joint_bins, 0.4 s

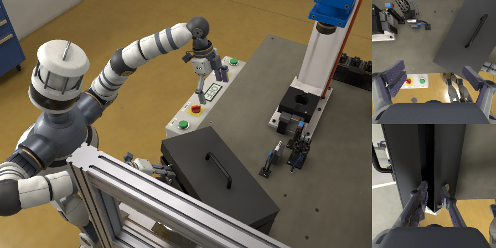R joints 150 27 57 113 -69 -22 108, 429 44 152, 38 64 -67, -34 -58 -75, 30. L joints 162 -10 -53 47 43 -100 -30, 467 300 351, 29 -1 -96, -4 -100 0, 120. Torso joints 418. Camera 826 -497 1138, -34 58 -74, 86 50 0

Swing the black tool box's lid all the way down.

128 124 117 133 121 138 134 64 128 128 128 128 128 128 128 255 128
